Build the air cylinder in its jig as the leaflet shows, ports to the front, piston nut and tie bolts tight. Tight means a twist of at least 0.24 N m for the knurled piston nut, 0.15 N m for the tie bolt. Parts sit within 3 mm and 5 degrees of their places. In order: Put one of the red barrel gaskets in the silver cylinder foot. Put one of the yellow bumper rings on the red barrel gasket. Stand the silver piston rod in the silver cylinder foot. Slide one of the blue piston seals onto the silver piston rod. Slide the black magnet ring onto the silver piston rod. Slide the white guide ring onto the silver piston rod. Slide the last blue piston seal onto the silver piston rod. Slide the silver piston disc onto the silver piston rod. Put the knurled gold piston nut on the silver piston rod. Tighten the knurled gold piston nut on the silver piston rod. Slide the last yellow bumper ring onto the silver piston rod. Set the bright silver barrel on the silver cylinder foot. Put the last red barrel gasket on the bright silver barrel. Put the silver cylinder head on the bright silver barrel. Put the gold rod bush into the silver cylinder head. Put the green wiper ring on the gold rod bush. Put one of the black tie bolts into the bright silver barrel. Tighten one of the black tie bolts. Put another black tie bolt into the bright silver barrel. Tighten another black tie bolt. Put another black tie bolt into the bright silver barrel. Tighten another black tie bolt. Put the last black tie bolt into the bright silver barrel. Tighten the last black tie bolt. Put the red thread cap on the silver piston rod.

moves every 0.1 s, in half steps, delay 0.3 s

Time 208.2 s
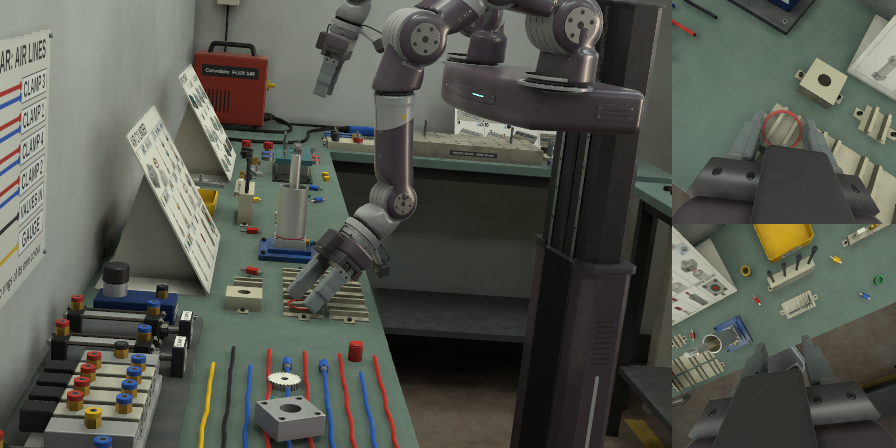C513 R496563816475597505519500598050e543446807 L495634669440573469455500589057e533523688

L501500498
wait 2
L502466508500502500500
L499434523500508500500
L497426548500514500500
L494428573500520500500
L490430587499526502500
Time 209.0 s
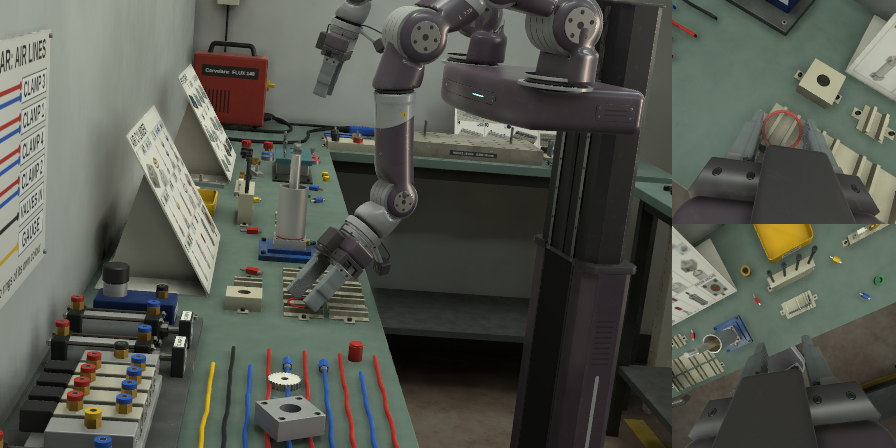C513 R496563816475597505519500598050e543446807 L495629671439573470456500590057e533515689

L487436592500528500500
L485442594502528501500
L487442592502530501500
L489440592502530501500
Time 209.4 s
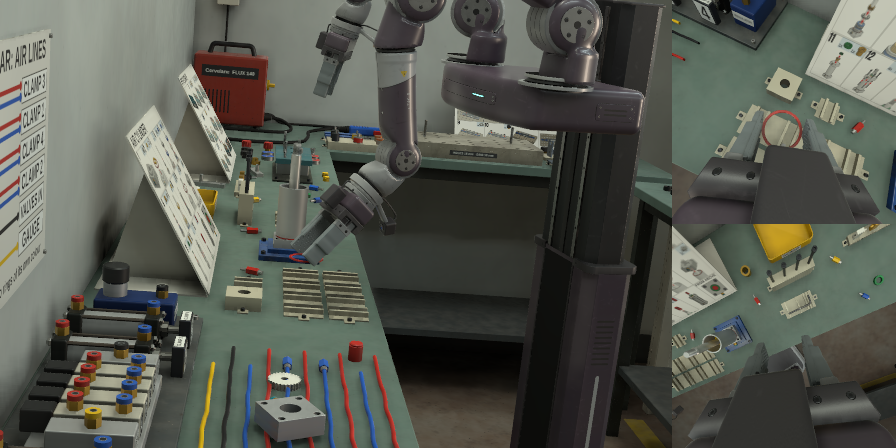C513 R496563816475597505519500598050e543446807 L493614687435573480471501596057e532501700

L492438591502528501500
L490440590500528500500
L488442590500528500500
L488442593502528501500
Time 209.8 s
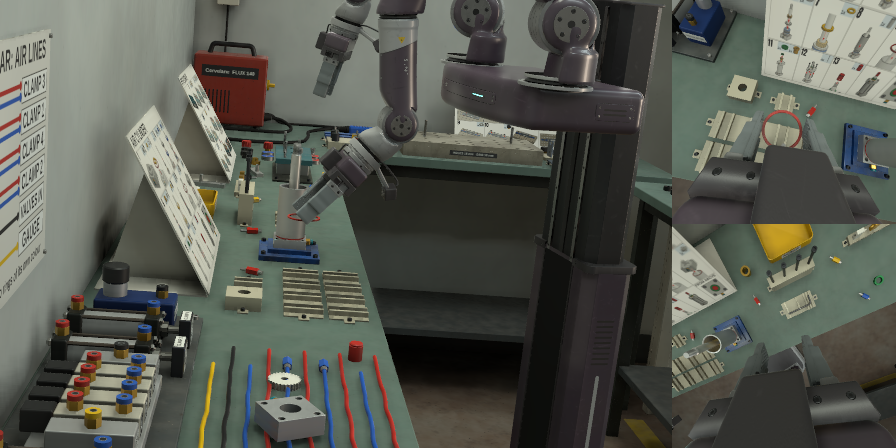C513 R496563816475597505519500598050e543446807 L491601707432573494491500600057e535488712

L493442594502528501500
L496442596500526500500
L498442597501526498500
L495448598503528499500
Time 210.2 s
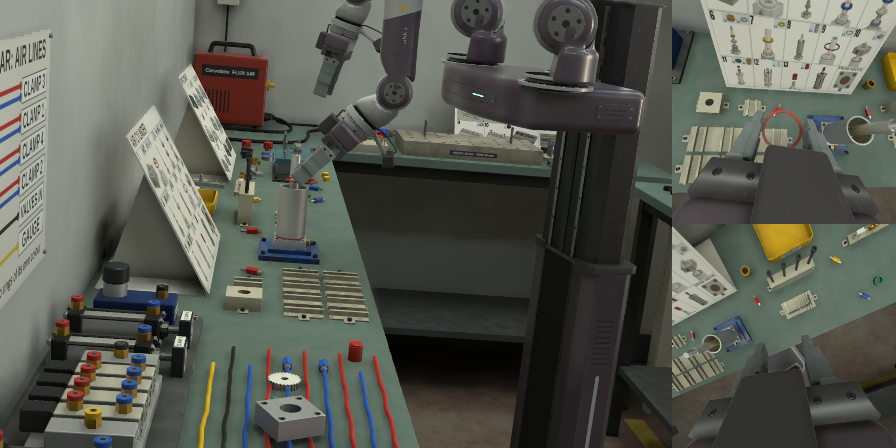C513 R496563817475597505519500598050e543446807 L488590725432573506509501600057e538479719

L492458595502526501500
L489480592502524501500
L492512581502520501500
L495554547500512500500
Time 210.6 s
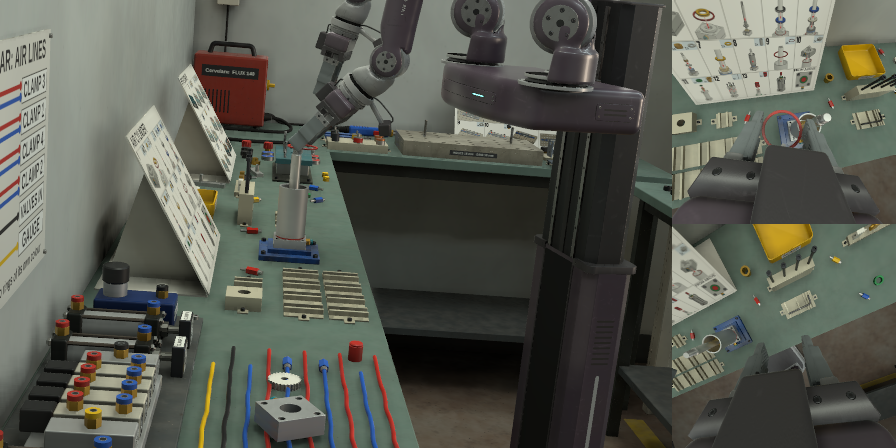C513 R496563817475597505519500598050e543446807 L487579746435574519528500596057e544470728

L500584514
L503590499502502501500
L502582497
L504548498
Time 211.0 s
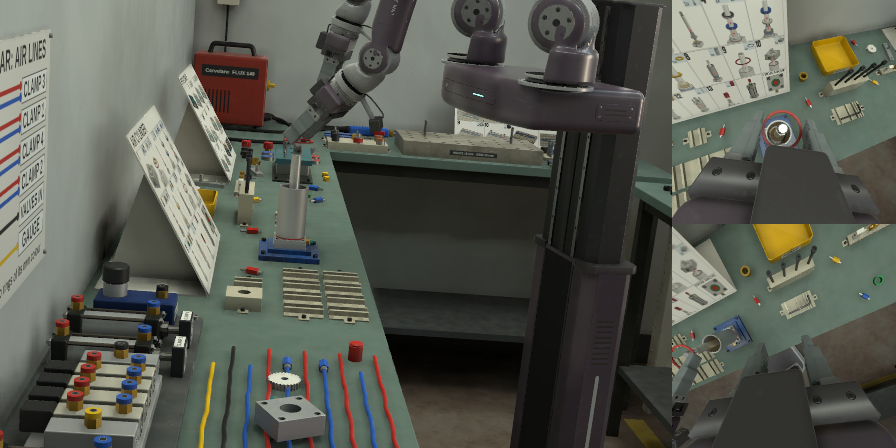C513 R496563817475597505519500598050e543446807 L485585762438574527541501591057e541479737

hold
hold
L503498499
L501500498
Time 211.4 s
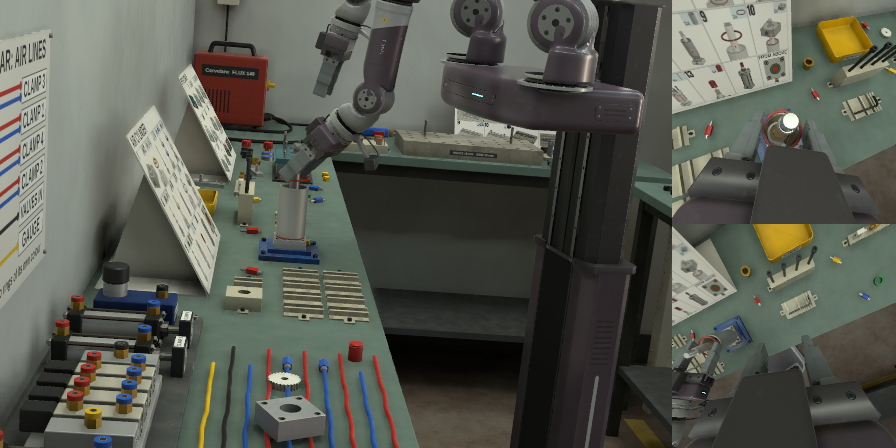C513 R496563816475597505519500598050e543446807 L485599762438573528542500591057e537489738

L499506497
L499510497502500501500
L501510498
L502508497500500500514
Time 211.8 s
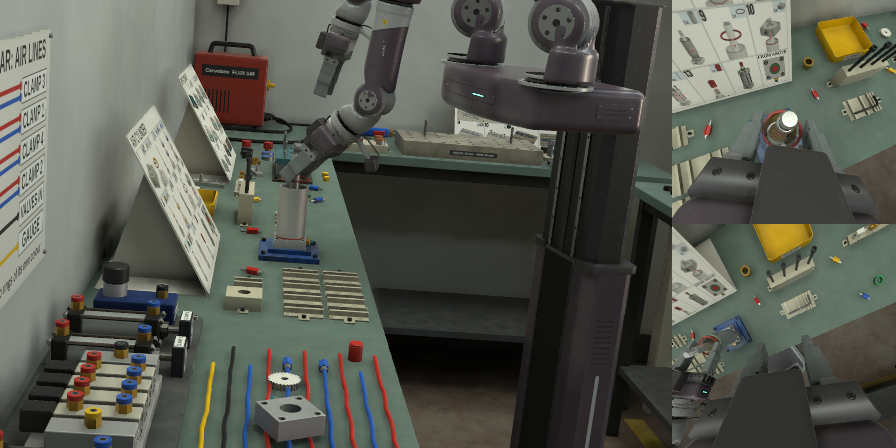C513 R496563817475597505519500598050e543446807 L485599762438573528542500591057e537490738

L502502497500500500513
L503500499
hold
L504498498
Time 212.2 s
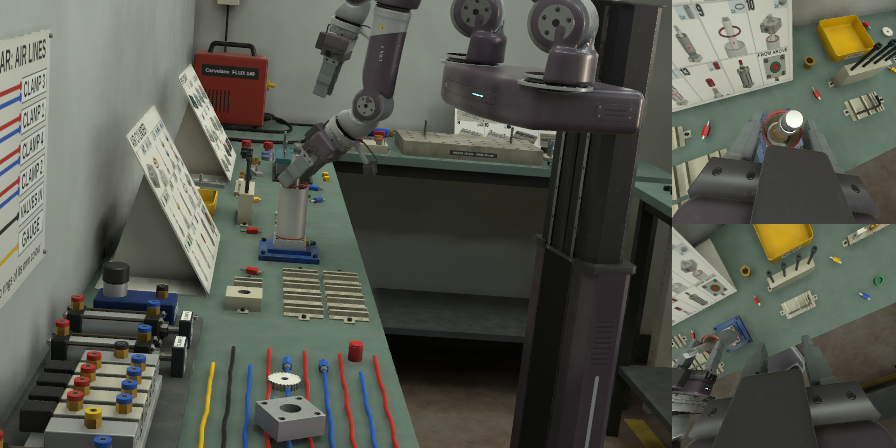C513 R496563817475597505519500598050e543446807 L484601762438573528542500591070e536492738

hold
hold
hold
L533478483
L559462465502494497500
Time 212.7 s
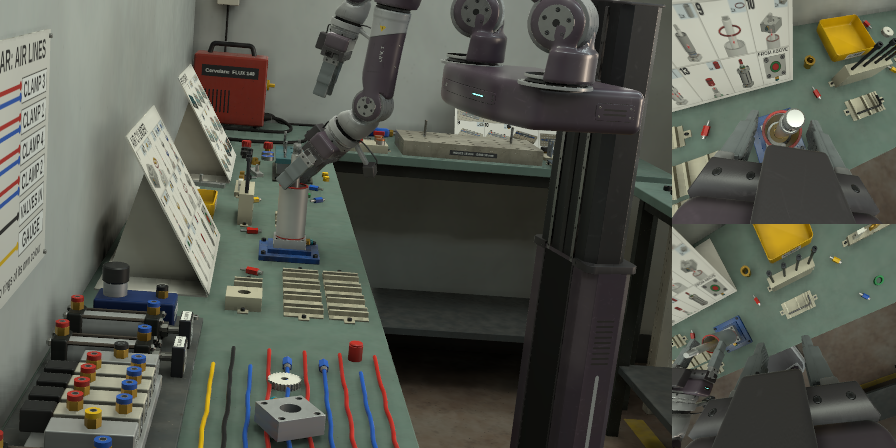C513 R496563817475597505519500598050e543446807 L484602762438573529542500591070e536492738

L557470440508478488500
L543490418512462479500
L525506406514452476500
L510516403513448477505
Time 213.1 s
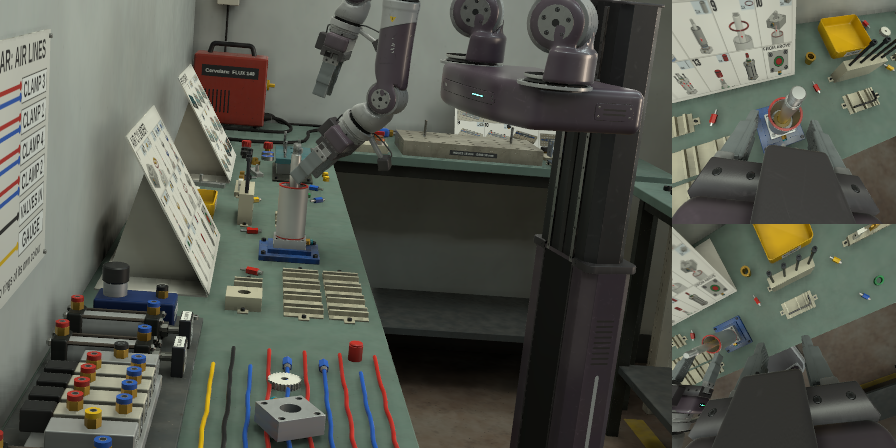C513 R496563817475597505519500598050e543446807 L492597757439574527538497593070e539487736

L501520405513448480500
L498520405513448480500
L500520406512448482500
L505522407512448482500
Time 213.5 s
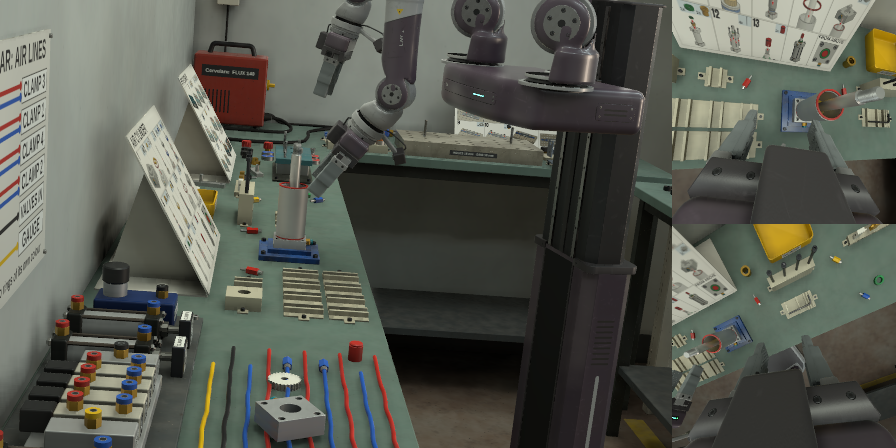C513 R496563816475597505519500598050e543446807 L497599734446583513496482598075e537483724

L503520408512446482500
L503518408513446484500
L503516408512446486500
L505516410510446485505
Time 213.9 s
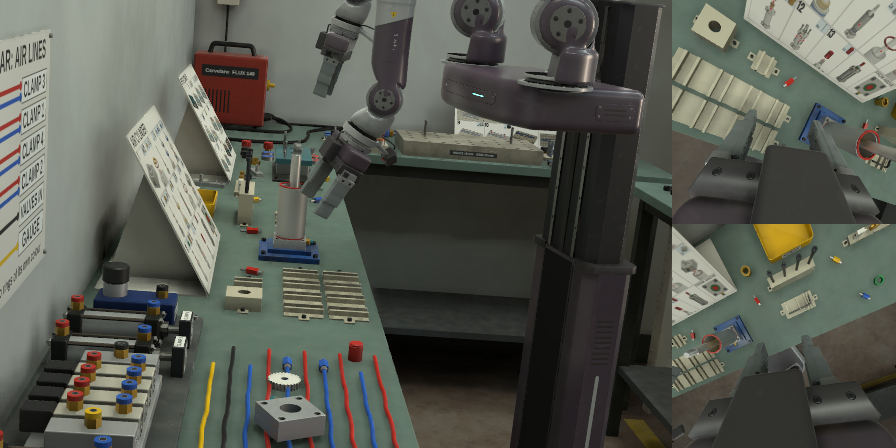C513 R496563816475597505519500598050e543446807 L497604716454589503461476589075e534484715

L506518412512446486500
L507520413512444486500
L506520412512444486500
L504520411512446486500
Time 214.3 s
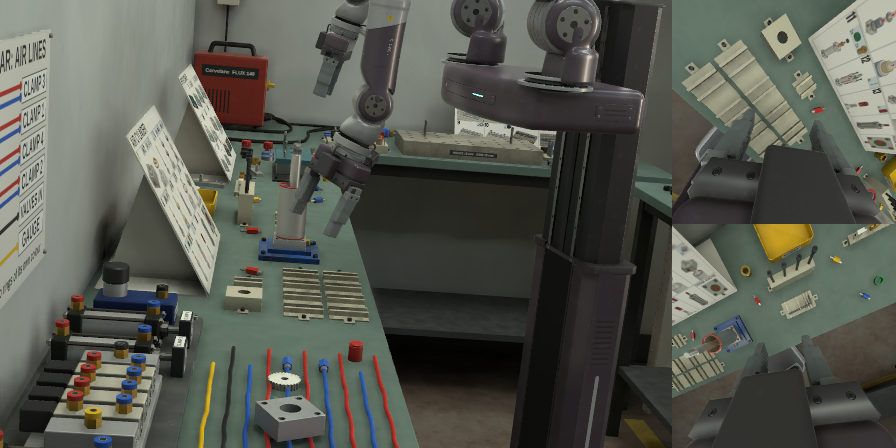C513 R496563816475597505519500598050e543446807 L497608696465594496427476563080e533486702

L507520411512446486500
L509518407511446488500
Re499500502 L508516405511446488500e510532439
L508516405511446488500
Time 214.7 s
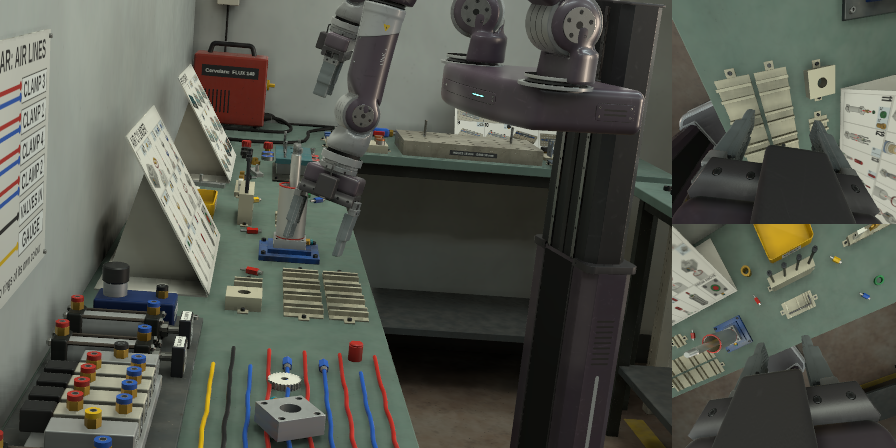C513 R496563816475597505519500598050e543446807 L498614675480598493404482520080e532492687

L507514406509446487500
L508512409509446487500
L507512418508452488500
L505512431506460492500
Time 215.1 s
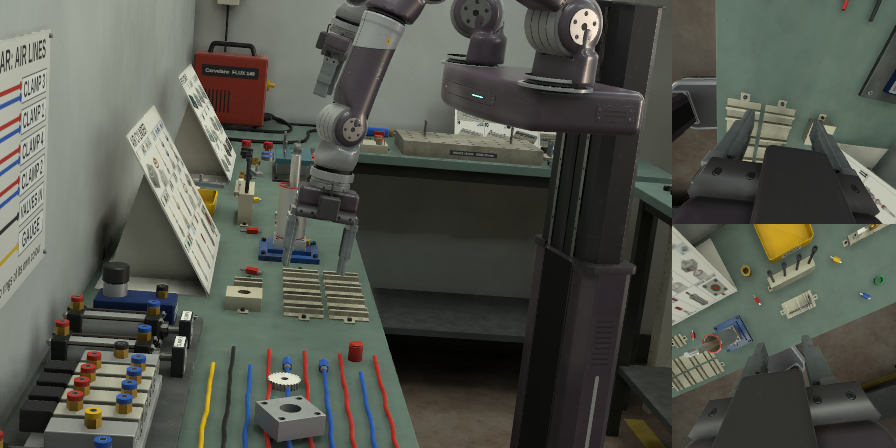C513 R496563816475597505519500598050e543446807 L500617657491599496402490484080e534497677

L505506460502478494500
L503500488
L500498500499498502500
hold
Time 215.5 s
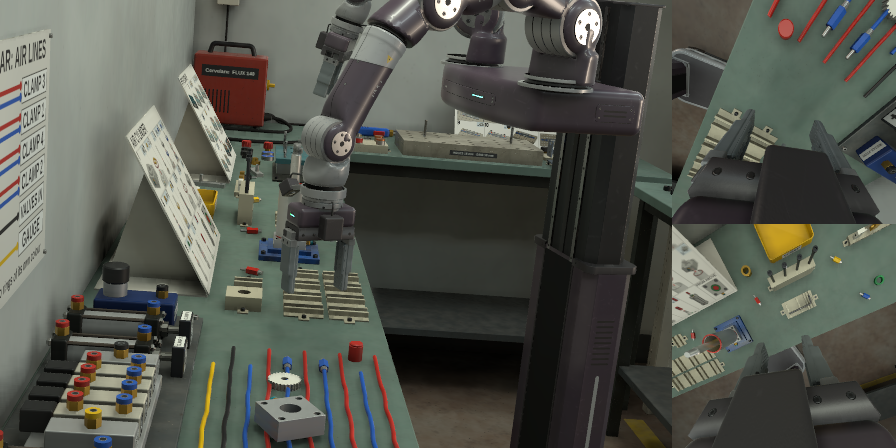C513 R496563816475597505519500598050e543446807 L501620641500600501412500452080e536507666

hold
hold
hold
hold
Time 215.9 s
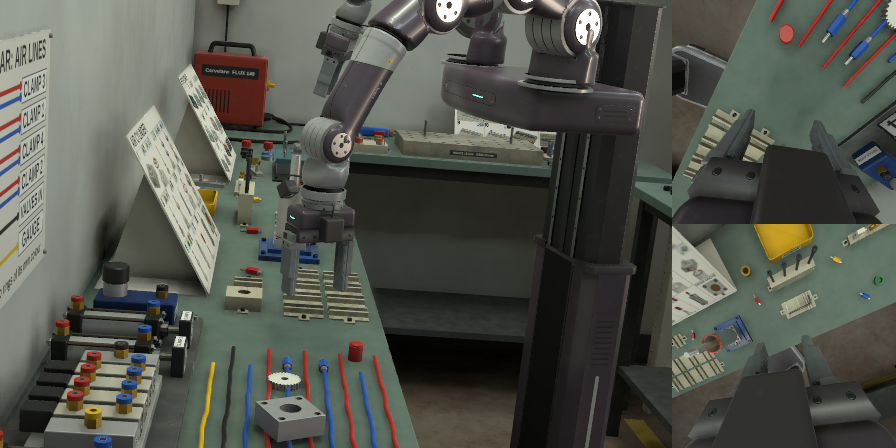C513 R496563816475597505519500598050e543446807 L501620640500600500413500451080e536508665

L501498503
hold
hold
hold
B501502500
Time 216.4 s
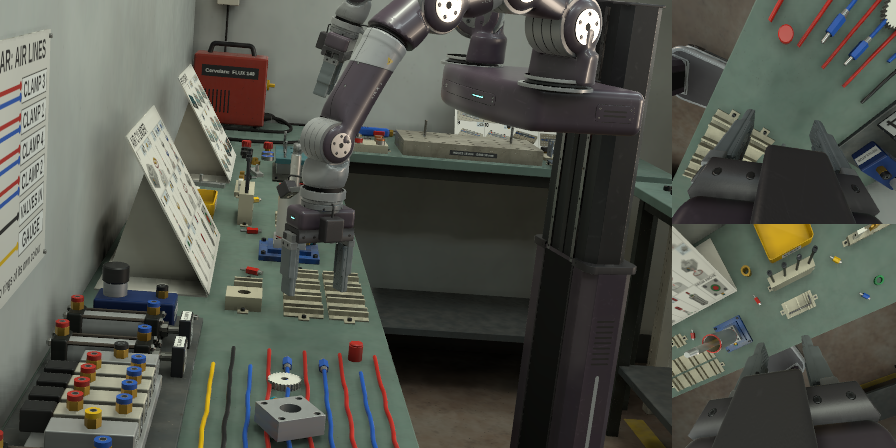C513 R496563816475597505519500598050e543446807 L501620640500600500413500451080e536508665

B503509500
B506519500
B510529500
B513537500
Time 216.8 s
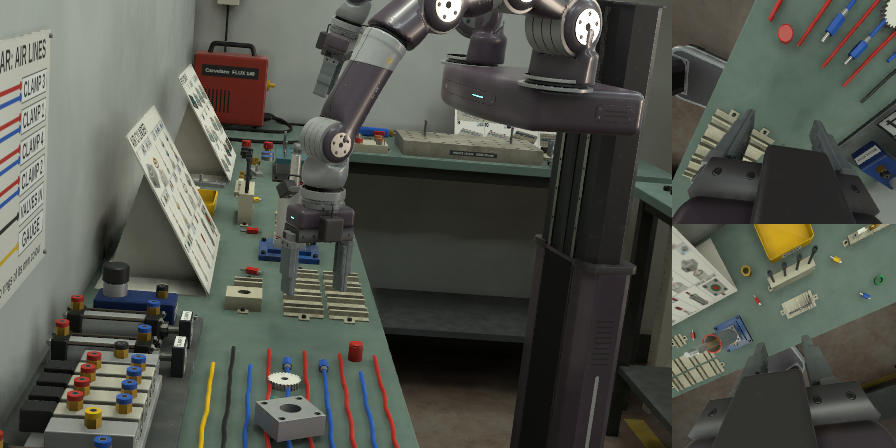C513 R496563815475597505519500598050e543446805 L500620640500600500413500451080e536508664

L501502491 B516545501
B518552501
B520556500
B521559500
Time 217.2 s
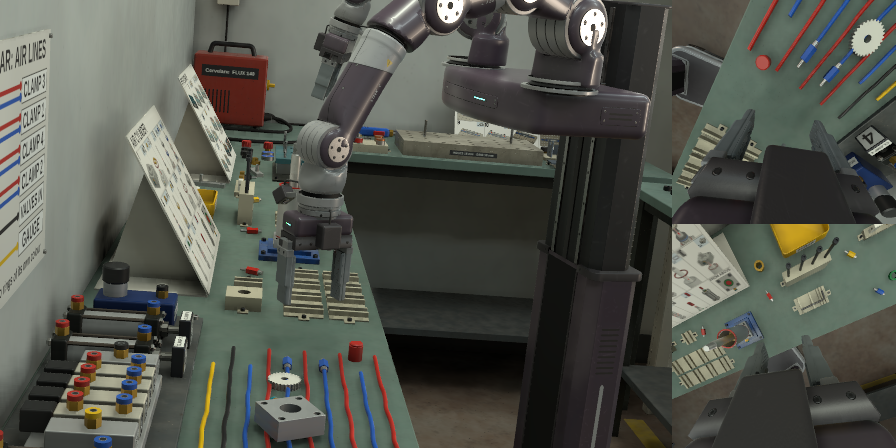C513 R495563798475597505519500598050e542446788 L499620622500600500413500451080e535509647

B522562501
B522562501
B521561500
B520558500
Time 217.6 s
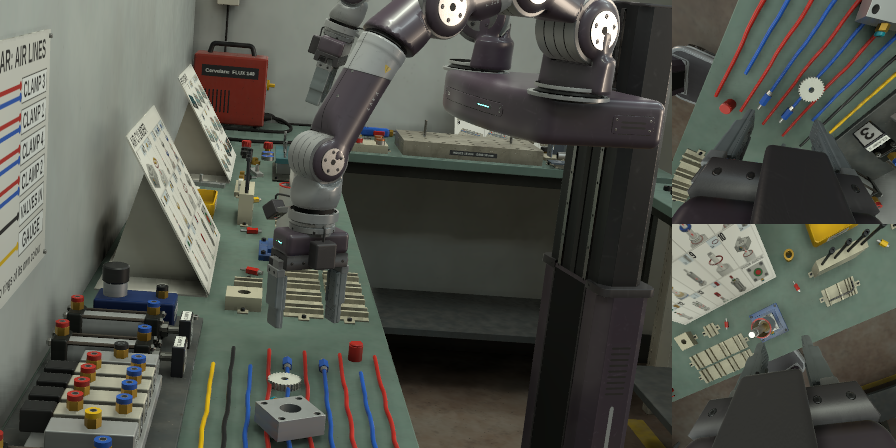C513 R493563774475597505519500598050e540446768 L498620598500600500413500451080e533508626

B518553500
B516546500
B514539501
B511531501
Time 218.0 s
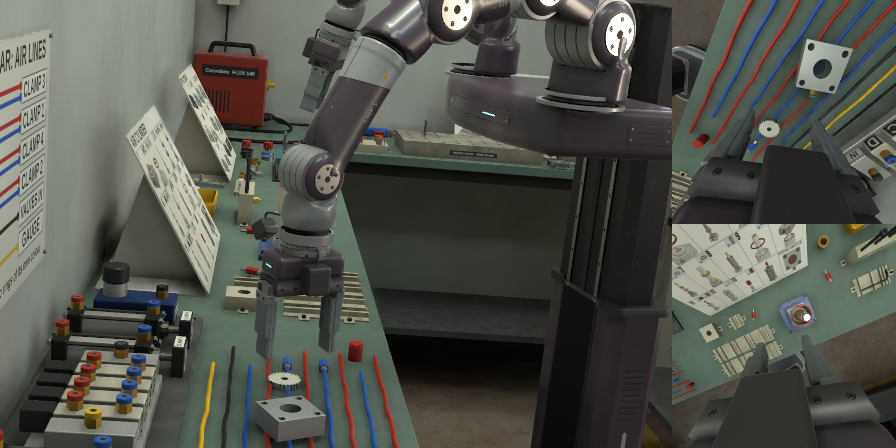C513 R491563744475597505519499598050e539446739 L496621569500600501413500451080e532508598

B508522500
B504512500
hold
hold
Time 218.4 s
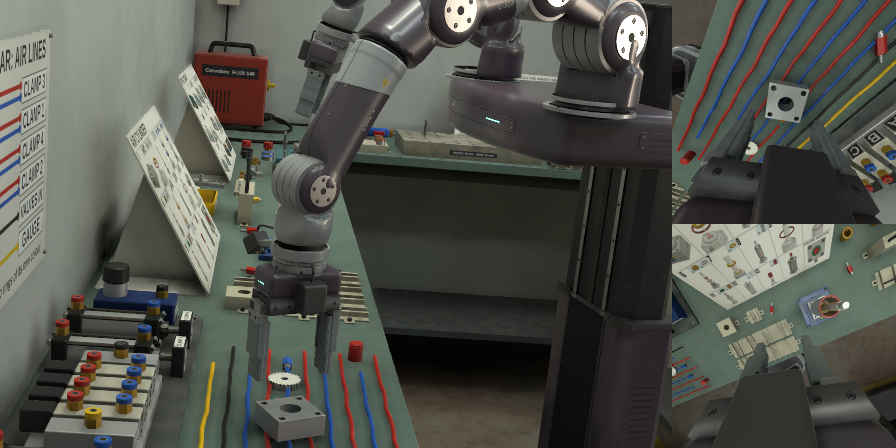C513 R490563726475597506519499598050e537446718 L495621551500600501413500450080e530508577

hold
hold
hold
hold
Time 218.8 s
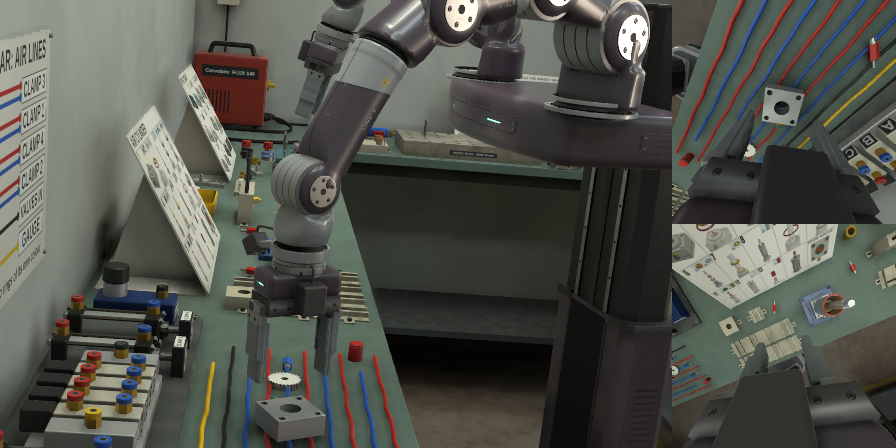C513 R490563727475597505519500598050e537446717 L495620551500600500413500450080e530508575

hold
hold
hold
L505522503
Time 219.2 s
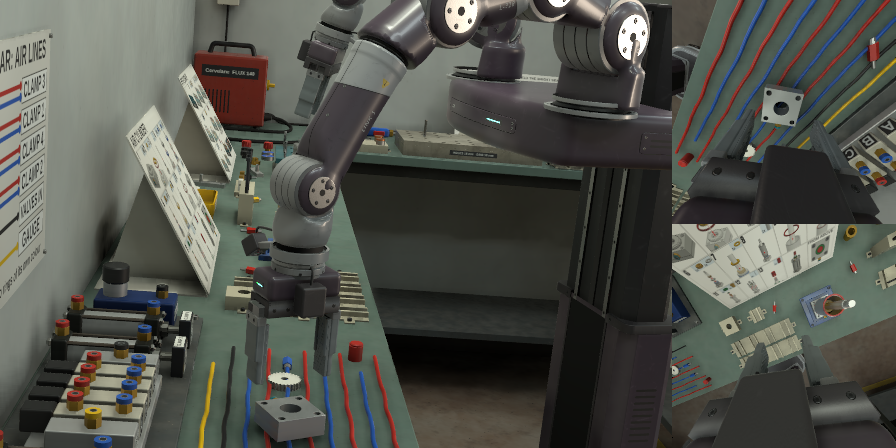C513 R490563726475597505519500598050e537446717 L495621550500600500413500450080e530508575

L508548503
L507554500
L504548501
L503534502
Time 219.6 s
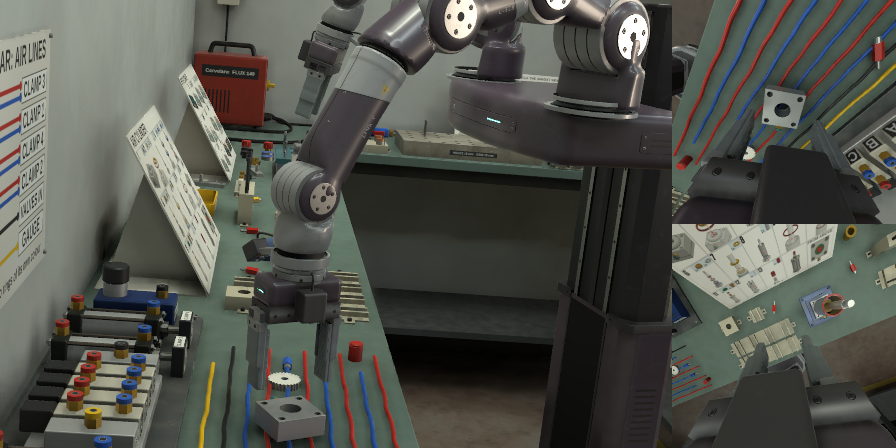C513 R490563726475597505519500598050e537446717 L496624551500600500413500450080e530510575

L503518502
L502506501
hold
hold
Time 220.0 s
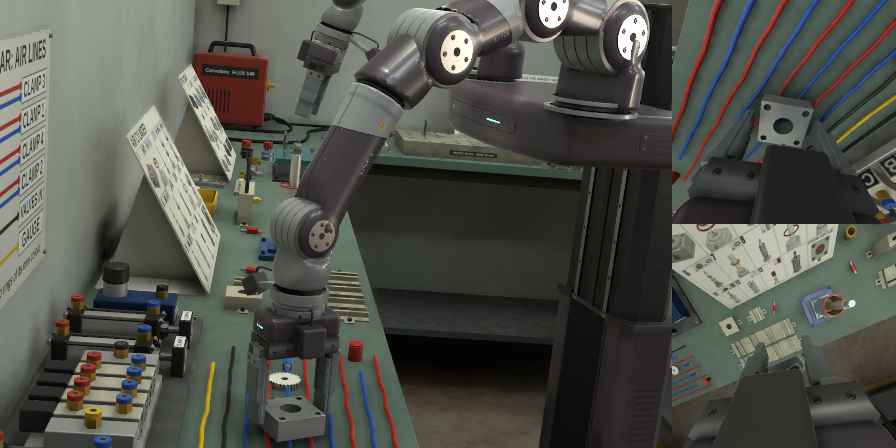C513 R490563726475597505519500598050e537446717 L496634550500600501413500450080e530520575

L502498501500500500460
L502498501500500500460
L502498501500500500460
L502498501500500500490
L502498501499500502490
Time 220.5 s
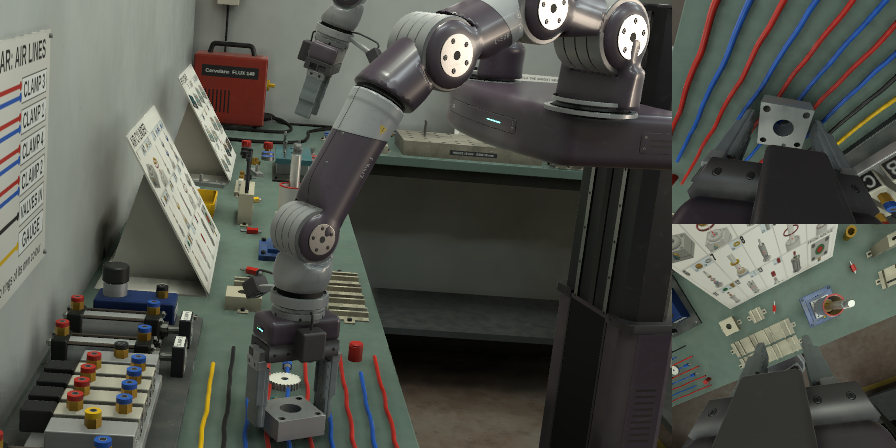C513 R490563726475597505519500598050e537446717 L496634550500600500413500450068e530521575

L502498501499500502490
hold
hold
hold
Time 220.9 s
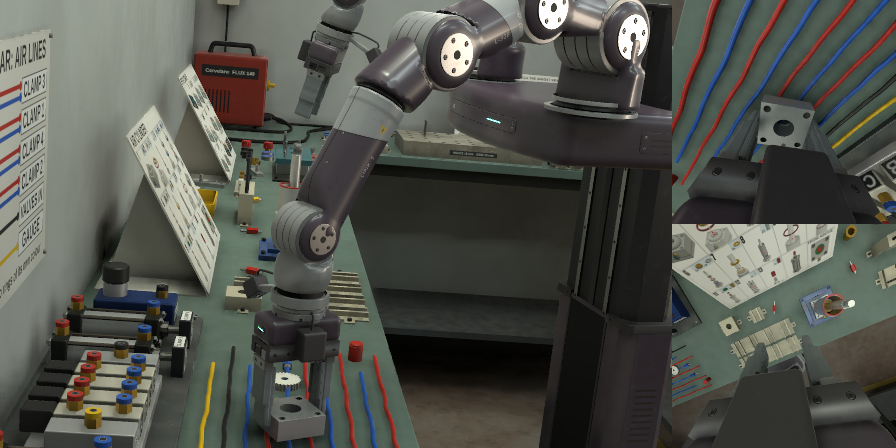C513 R490563726475597505519500598050e537446717 L496634551500600500413500450064e530521575

hold
L501466510500508500500
L498436525500520500500
L494426549500530500500
L491432571501538498500
L488442583501542498500
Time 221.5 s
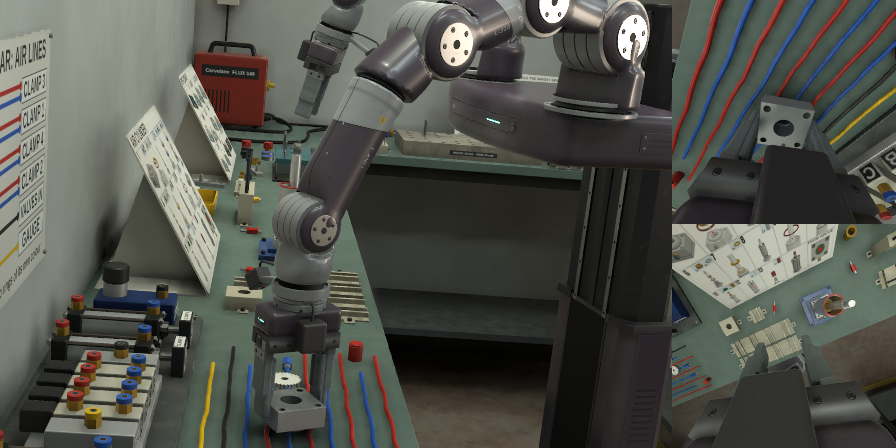C513 R490563726475597505519500598050e537446717 L496630552499600500411499455064e530518576

L488450590501544498500
L491454593501544498500
L492454591503544499500
L491454593502544501500
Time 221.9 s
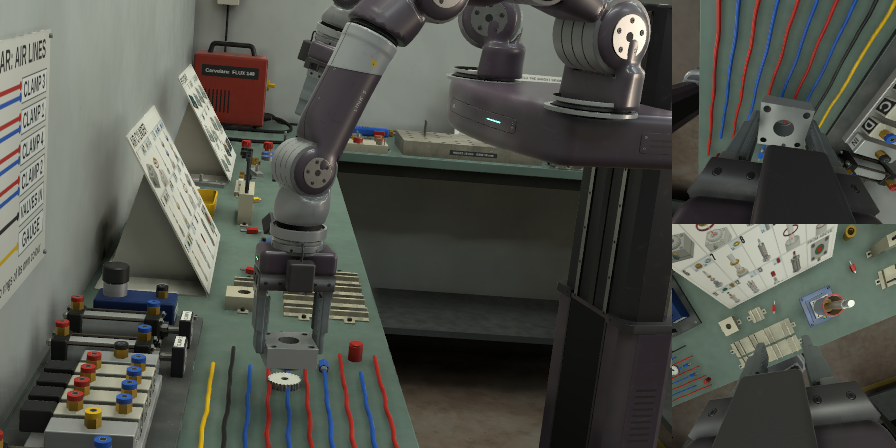C513 R490563726475597505519500598050e537446717 L493615570500600500401500487064e526499587

L492454595500542500500
L492454595501542498500
L491454593501544498500
L492452591503544499500
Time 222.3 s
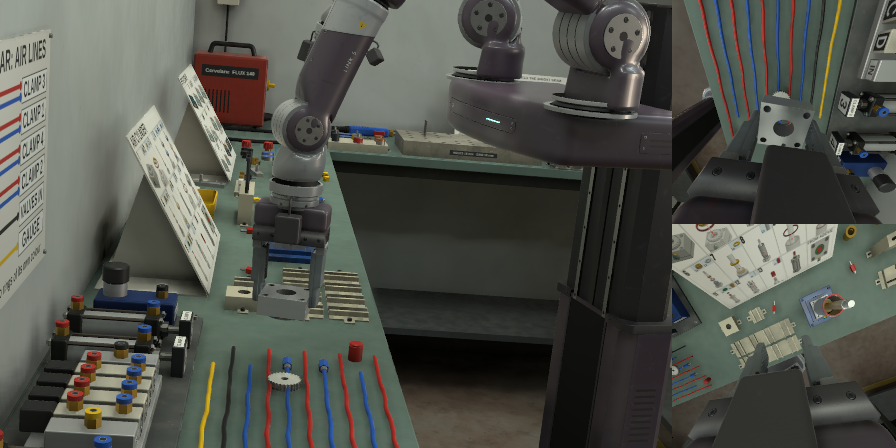C513 R490563726475597505519500598050e537446717 L491606591499600499402500520064e525488601

L492450591503542499500
L488450593500542500500
L487448595500544500500
L487448595503544499500
